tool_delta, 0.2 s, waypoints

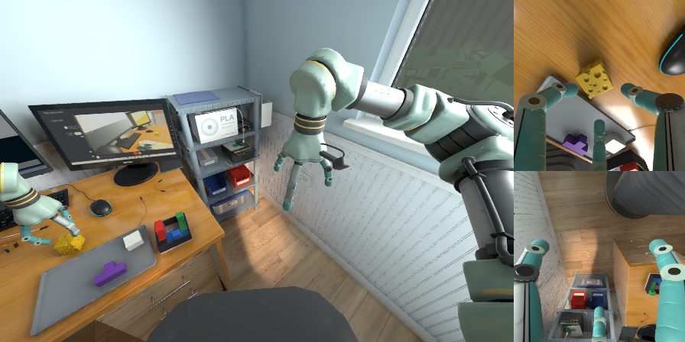R 105 297 329, 0 100 0, -100 0 -6, 142, tips 0 -82 147, 71 41 147, -71 41 147. L -654 519 330, 1 100 0, -36 0 93, 68, tips 0 42 147, 36 -21 147, -36 -21 147. Base. Camera 612, 0 62 79, 100 0 0

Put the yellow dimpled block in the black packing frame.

R500499500500500500500 L515501506500501506499t500500500i500500500m500500500 B500500499
